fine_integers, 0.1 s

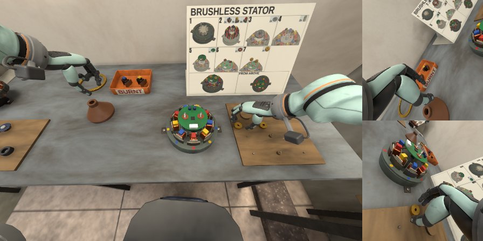R 441 -180 883, 0 1 -100, 66 75 1, 35, tips 13 16 105, 20 63 105, 5 63 105. L 466 272 1002, 0 0 -100, -96 26 0, 16, tips 13 -19 104, 13 -59 105, 6 -36 62. Base. Head 3 41. Camera 213 5 1234, 54 4 -84, 6 -100 -2
44080,-18043,88271,-11019,-29412,-106,3455,1258,1567,10481,2002,6303,10518,545,6261,10537,46560,27195,100174,19071,-24952,-18,1607,1315,-1887,10428,1294,-5890,10522,551,-3618,6196,0,0,0,586,7213

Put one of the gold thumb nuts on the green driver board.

44085,-18065,88059,-11014,-29413,-75,3510,1293,1501,10404,1998,6315,10454,542,6307,10546,46529,27229,100181,19074,-24952,-18,1616,1353,-1912,10388,1291,-5866,10522,549,-3701,6160,-16,0,3,589,7225
